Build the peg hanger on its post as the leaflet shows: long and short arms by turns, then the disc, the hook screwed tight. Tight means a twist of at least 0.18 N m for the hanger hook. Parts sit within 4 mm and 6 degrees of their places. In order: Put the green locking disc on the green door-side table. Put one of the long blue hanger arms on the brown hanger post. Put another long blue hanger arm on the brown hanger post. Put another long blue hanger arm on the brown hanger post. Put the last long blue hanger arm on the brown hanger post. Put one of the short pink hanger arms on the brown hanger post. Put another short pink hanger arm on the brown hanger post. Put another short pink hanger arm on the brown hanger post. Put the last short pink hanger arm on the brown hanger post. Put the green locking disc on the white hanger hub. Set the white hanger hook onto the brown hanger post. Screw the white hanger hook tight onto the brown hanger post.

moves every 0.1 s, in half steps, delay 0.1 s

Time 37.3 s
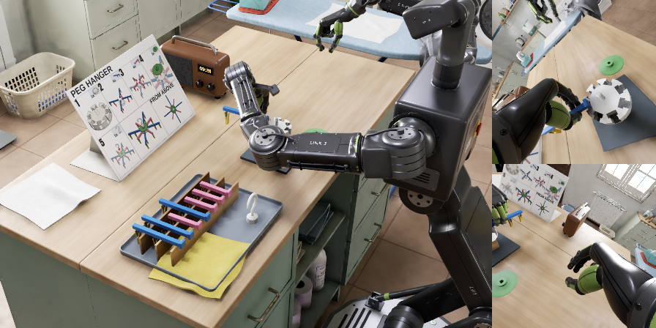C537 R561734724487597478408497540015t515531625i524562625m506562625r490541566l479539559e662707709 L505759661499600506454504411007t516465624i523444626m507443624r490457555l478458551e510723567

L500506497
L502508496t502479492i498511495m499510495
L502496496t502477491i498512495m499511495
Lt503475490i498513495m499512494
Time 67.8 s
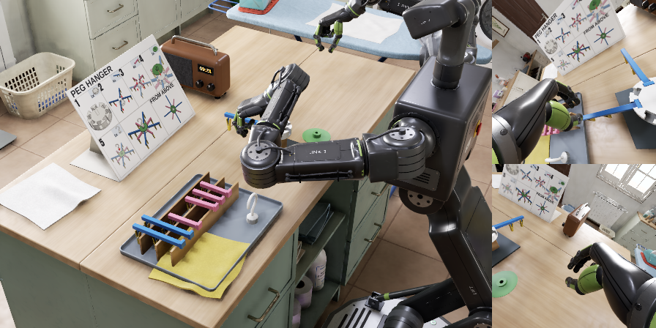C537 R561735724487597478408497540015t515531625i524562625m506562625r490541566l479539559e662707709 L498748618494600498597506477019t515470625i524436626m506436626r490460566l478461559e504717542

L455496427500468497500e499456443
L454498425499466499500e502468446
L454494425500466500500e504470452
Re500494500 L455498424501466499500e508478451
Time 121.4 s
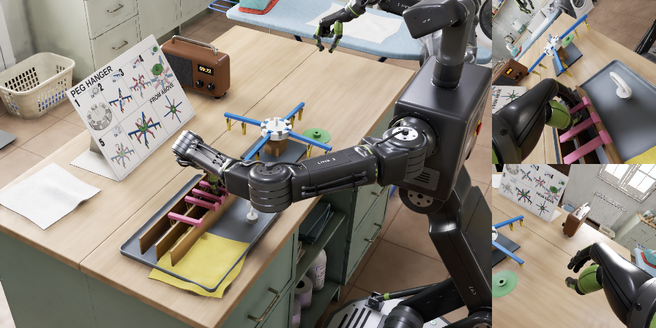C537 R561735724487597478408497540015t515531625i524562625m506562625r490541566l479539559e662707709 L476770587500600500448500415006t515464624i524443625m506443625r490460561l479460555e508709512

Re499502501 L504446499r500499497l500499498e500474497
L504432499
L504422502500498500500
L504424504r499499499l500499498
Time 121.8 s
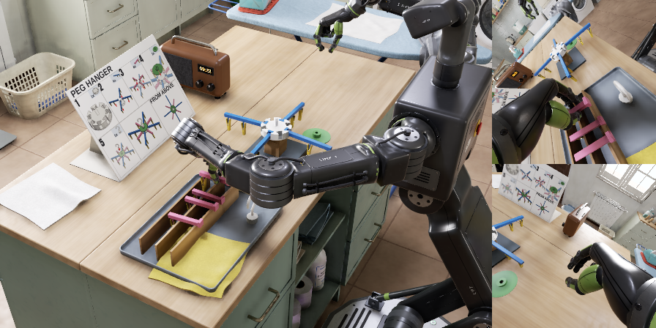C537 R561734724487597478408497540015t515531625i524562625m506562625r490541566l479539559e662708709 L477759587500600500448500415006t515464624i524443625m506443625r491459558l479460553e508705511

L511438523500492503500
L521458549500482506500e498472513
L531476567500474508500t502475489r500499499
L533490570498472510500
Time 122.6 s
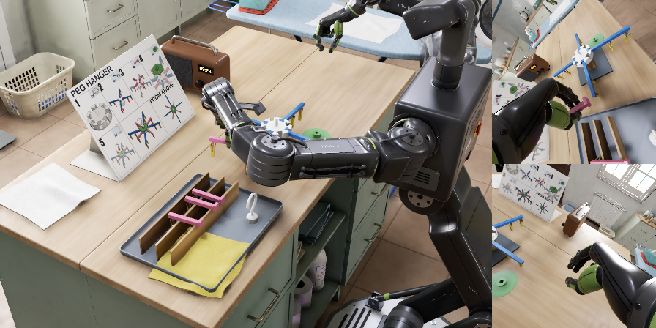C537 R561734724487597478408497540015t515531625i524562625m506562625r490541566l479539559e662708709 L485745608490599496474494404006t515464623i524443625m506443625r490458556l478459551e507695517

L533498570497472511500
L533500573497472511500
L533500573495472510500e503460582
L533500570494472508500
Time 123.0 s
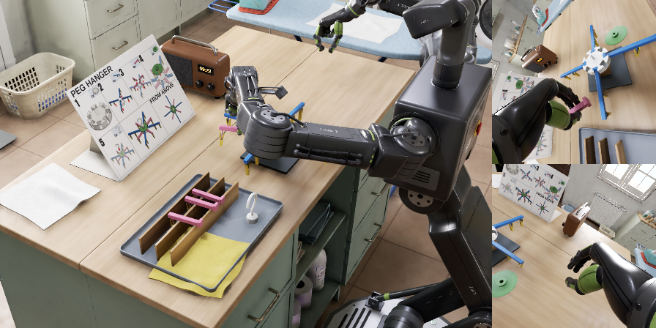C537 R561735724487597478408497540015t515531625i524562625m506562625r490541566l479539559e662708709 L492745624484598490496490401006t515464623i524443625m506443625r490458556l478459551e506686531

L535498572495472510500
L536498573494474508500e524470598
L533504567494476508500
L528520556496480507500
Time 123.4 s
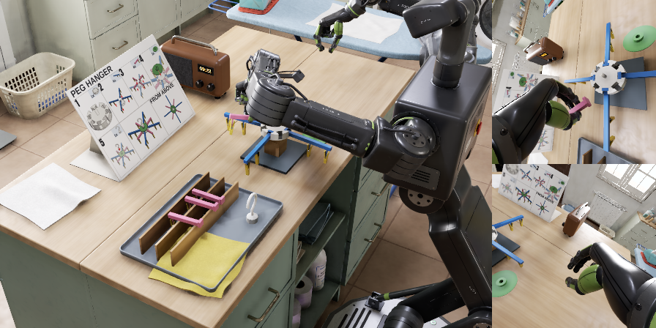C537 R561735724487597478408497540015t515531625i524562625m506562625r490541566l479539559e662708709 L499746640481596482517485403006t515464623i524443625m506443625r490458556l478459551e509679551

L517532536498486504500
L508538514499492501500
L500530500
L500520497
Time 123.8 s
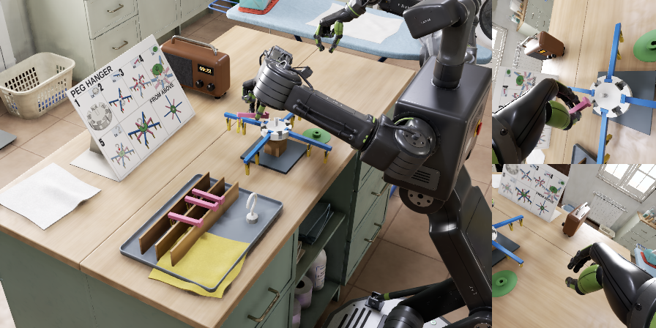C537 R561735724487597477408497540015t515531625i524562625m506562625r490541566l479539559e662708709 L503752649480595477528483406006t515464623i524443625m506443625r490458556l478459551e512680564

L502510496
L503502497
hold
hold
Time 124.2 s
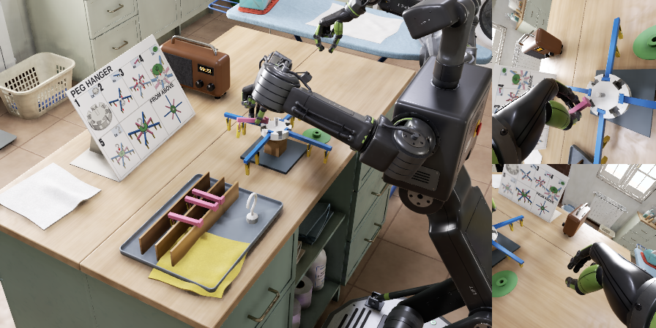C537 R561734724487597478408497540015t515531625i524562625m506562625r490541566l479539559e662708709 L503755649480595477528483406006t515464623i524443625m506443625r490458556l478459551e512681565

hold
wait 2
L499496496
hold
hold
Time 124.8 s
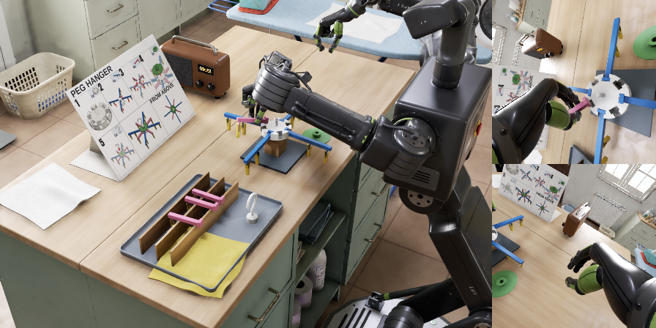C537 R561735724487597478408497540015t515531625i524562625m506562625r490541566l479539559e662708709 L503755649480595477528483406006t515464623i524443625m506443625r490458556l478459551e512681565

hold
L500500494504502504500
L500504492508506509500
L502506490508506509500e499494490
L500506492507504507500
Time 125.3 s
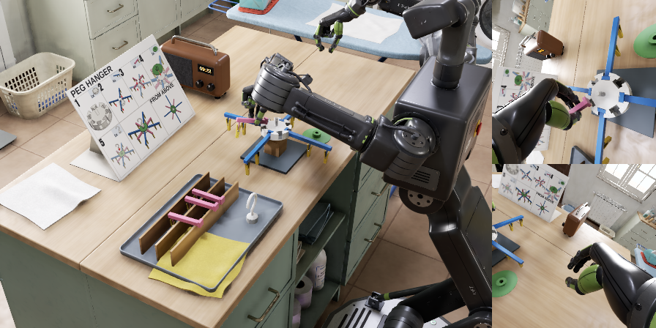C537 R561735724487597477408497540015t515531625i524562625m506562625r490541566l479539559e662708709 L503756649476595480527486405006t515464623i524443625m506443625r490458556l478459551e512681563

L500504494504502504500
L502502496
hold
L500500497
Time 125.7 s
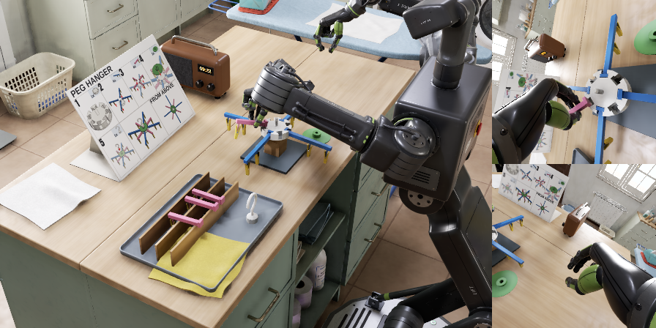C537 R561735724487597478408497540015t515531625i524562625m506562625r490541566l479539559e662708709 L502757648473595483525490404006t515464623i524443625m506443625r490458556l478459551e511680562

hold
hold
hold
L504500499501500501500
L506502500
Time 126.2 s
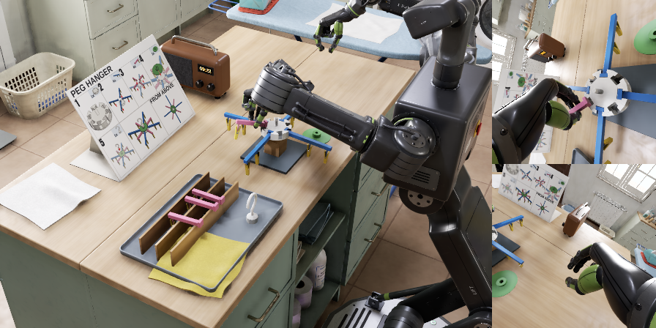C537 R561735724487597478408497540015t515531625i524562625m506562625r490541566l479539559e662708709 L502757648473595483525490404006t515464623i524443625m506443625r490458556l478459551e511680562

L504502499500500503500
L501502499
hold
L500502497t502476490r500499500
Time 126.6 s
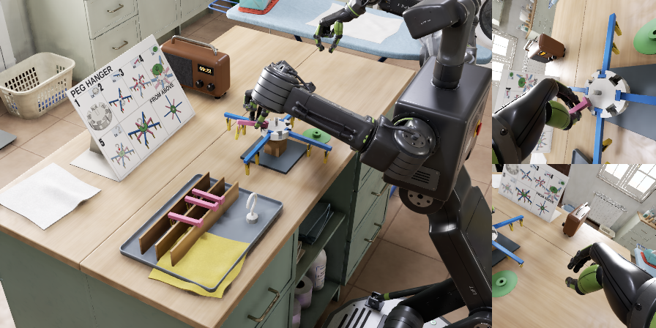C537 R561735724487597478408497540015t515531625i524562625m506562625r490541566l479539559e662708709 L503758648471594483525491404006t515464623i524443625m506443625r490458556l478459551e512681563

hold
L501500499
hold
L501498499501500499500
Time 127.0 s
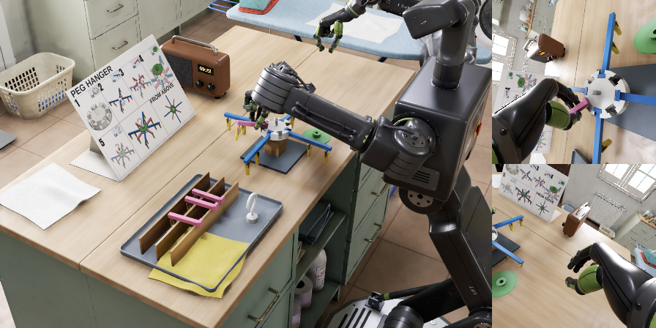C537 R561735724487597478408497540015t515531625i524562625m506562625r490541566l479539559e662708709 L503759649471594483525491404006t515464624i524443625m506443625r490457556l478459551e512681563

L501500499506500497500
L499504496510502493500
L499506493514502489500
L497506491516502488500
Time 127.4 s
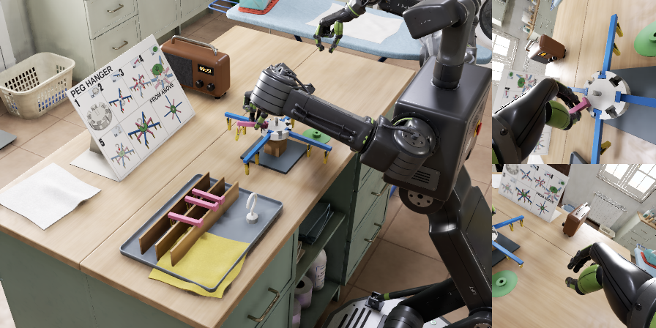C537 R561735724487597477408497540015t515531625i524562625m506562625r490541566l479539559e662708709 L503759649474596487525494403006t515464624i524443625m506443625r490457556l478459551e510682561

L497506491517502486500
L499506493519502485500
L499508493517502486500e488520473
L499508493512502489500
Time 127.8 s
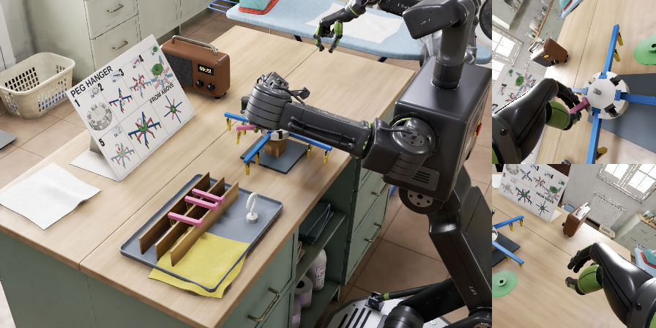C537 R561735724487597477408497540015t515531625i524562625m506562625r490541566l479539559e662708709 L502761648483599500523504403006t515464624i524443625m506443625r490457556l478459551e507688553

L500506494507500493500
L502506496
L501504499501500499500
L501504499
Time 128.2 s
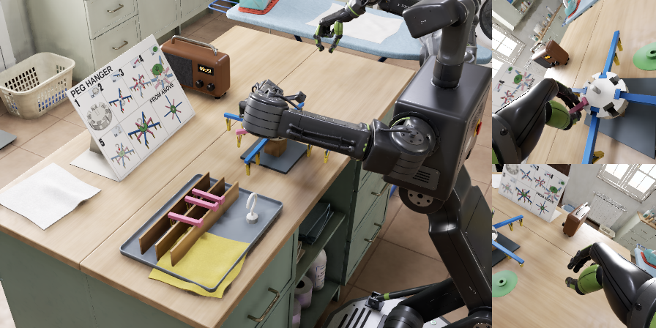C537 R561735724487597477408497540015t515531625i524562625m506562625r490541566l479539559e662708709 L502763648489599506523509403006t515464624i524443625m506443625r490457556l478459551e506690550

L502504496
L502504496
hold
L501502499
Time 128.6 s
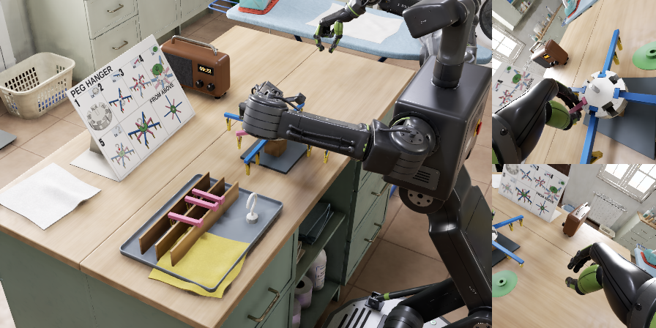C537 R561735724487597477408497540015t515531625i524562625m506562625r490541566l479539559e662708709 L502764648489599506523509403006t515464623i524443625m506443625r490457556l478459551e505691550

L501502499
hold
L502500496
hold
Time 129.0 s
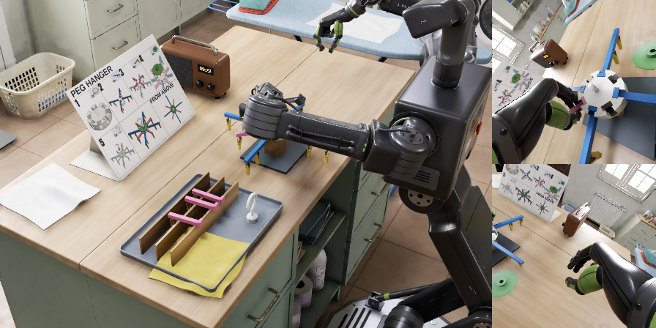C537 R561735724487597478408497540015t515531625i524562625m506562625r490541566l479539559e662708709 L502765648490599506523509403006t515464624i524443625m506443625r490457556l478459551e505691551

hold
Lt501482493i498510496m500510494
Lt500494498i499504499m500504498
Lt500501500i500499500m500499500
Lt500503500i500497500m499497500
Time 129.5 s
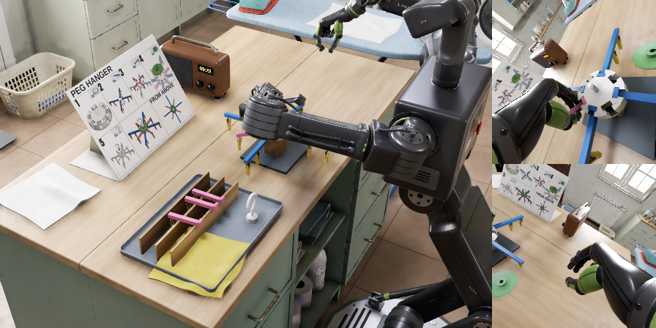C537 R561735724487597478408497540015t515531625i524562625m506562625r490541566l479539559e662708709 L502765648490599506523509403008t515465624i524442625m506442625r490457556l478459551e505691551

Lt500505500i500495500m499495500
Lt500504500
Lt500502500m500496500r500500501l500500501
Lr500502503l500501503
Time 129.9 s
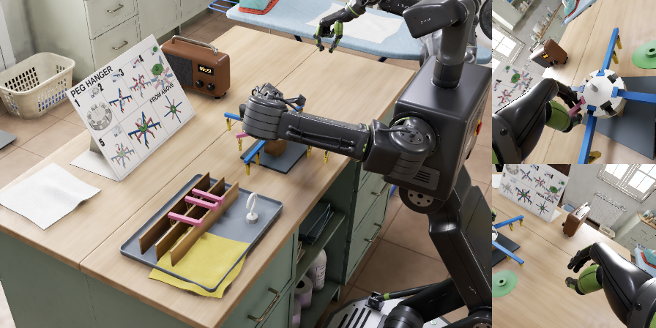C537 R561735724487597478408497540015t515531625i524562625m506562625r490541566l479539559e662708709 L503765648490599506523508403017t514470624i524438625m505437625r490457556l478459551e505691551

Li500499500m501499500r500503504
Lt501501501r500503504l501502505
Lr500501506l500500504
Ll500500503
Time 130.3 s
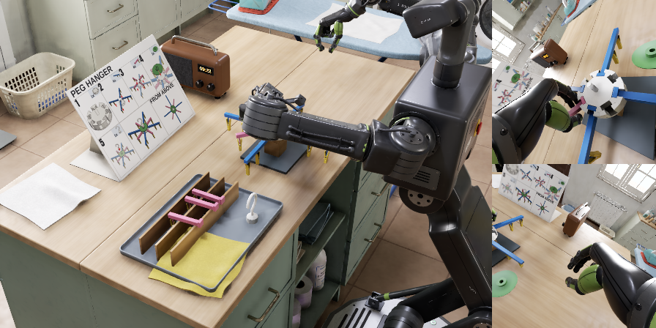C537 R561735724487597478408497540015t515531625i524562625m506562625r490541566l479539559e662708709 L502765648489599506523508403019t515470624i524437625m506436625r490460561l479460555e505691551

Ll500500502
L501496499r500500502
L501488499499500499500l500500501
L500478497l500500501
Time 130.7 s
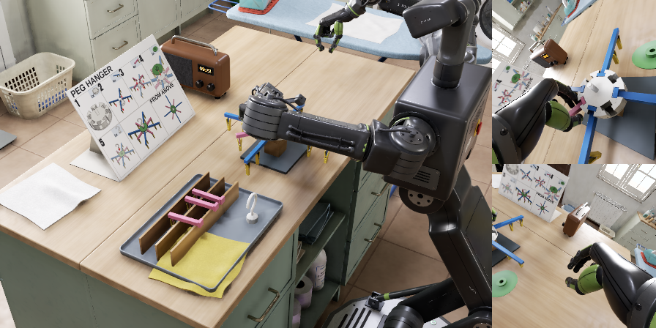C537 R561735724487597478408497540015t515531625i524562625m506562625r490541566l479539559e662708709 L503765648490599506523508403020t515471625i524436625m506436625r490460565l478460558e505691551

L500464497500500497500
L499450496499500496500l501501501
L492432486497504494500
L487426471496508493500
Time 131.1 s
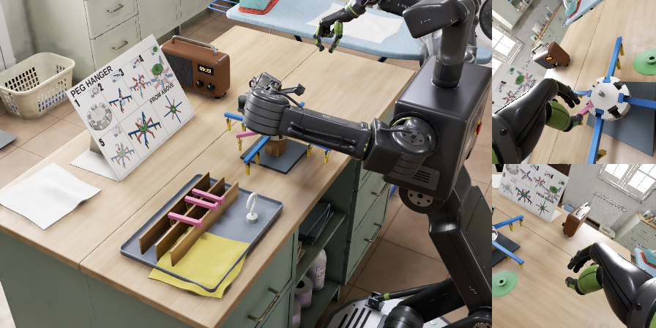C537 R561735724487597477408497540015t515531625i524562625m506562625r490541566l479539559e662708709 L502758648492600505523507403020t515471625i524436625m506436625r490460566l478461559e506687550

L476446448497516494500
L468478428497522497500e493516432
L464496418497526497500
L463498417497526497500
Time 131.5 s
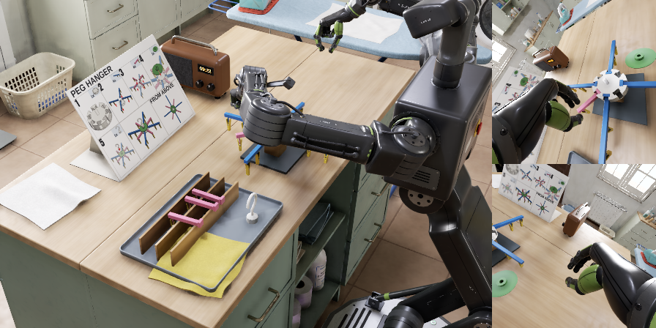C537 R561735724487597477408497540015t515531625i524562625m506562625r490541566l479539559e662708709 L497748636496600503511504401020t515471625i524436625m506436625r490460566l479461559e506686538

L463498414499526499500
L463498414499526499500e505530438
L463498414499526499500
L466498414499526499500
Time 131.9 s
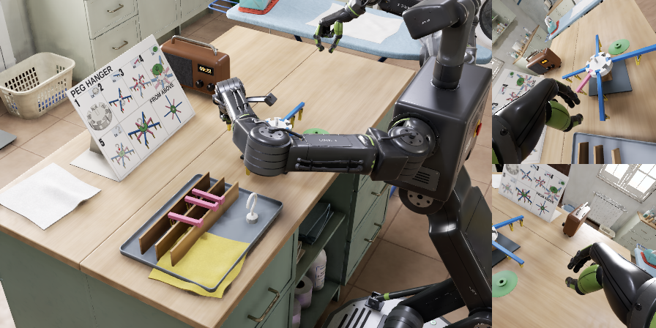C537 R561735724487597477408497540015t515531625i524562625m506562625r490541566l479539559e662708709 L488747618498600503491503400020t515471625i524436625m506436625r490460566l479461559e506694522

L464500416497526500500
L464500416496526498500e508514468
L464500416497526497500
L464500416499526499500
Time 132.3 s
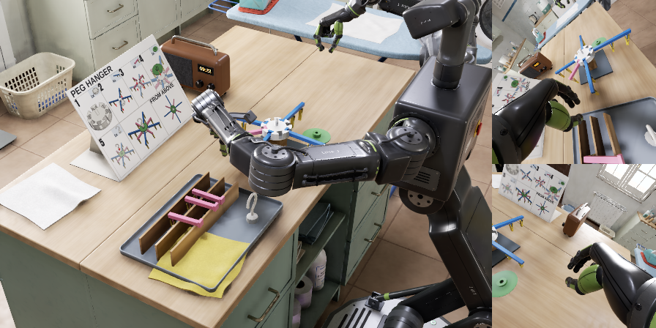C537 R561734724487597478408497540015t515531625i524562625m506562625r490541566l479539559e662708709 L481747600500600502472502404020t515471625i524436625m506436625r490460566l479461559e508699512

L464506416497526500500
L467512421497524500500e505506490
L475534438497518500500
L481552460497512500500
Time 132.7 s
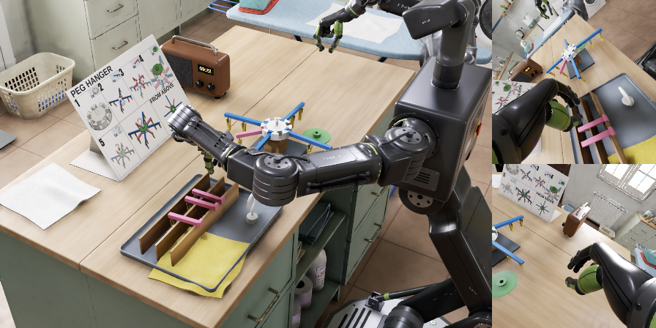C537 R561735724487597478408497540015t515531625i524562625m506562625r490541566l479539559e662708709 L473750582500600501455501410020t515471625i524436625m506436625r490460566l479461559e509701508

L491554481
L500548494
L503532497
L503518497
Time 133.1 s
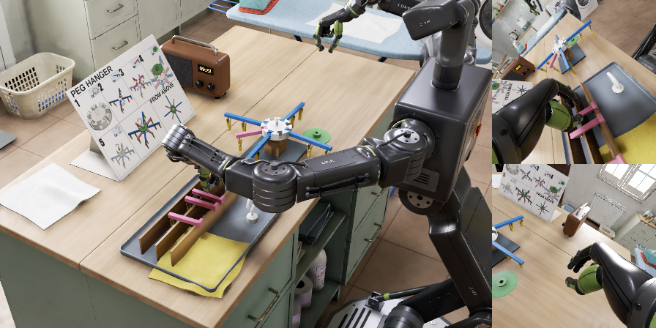C537 R561734724487597478408497540015t515531625i524562625m506562625r490541566l479539559e662708709 L471760579501600500452500412020t515471625i524436625m506436625r490460566l479461559e509706508

L500508497
hold
hold
hold
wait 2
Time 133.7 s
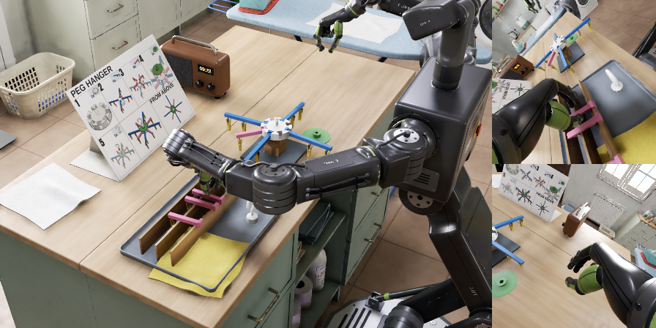C537 R561734724487597478408497540015t515531625i524562625m506562625r490541566l479539559e662708709 L471763578501600500452500412020t515471625i524436625m506436625r490460566l479461559e509707508

L503498500
hold
L503498500
hold
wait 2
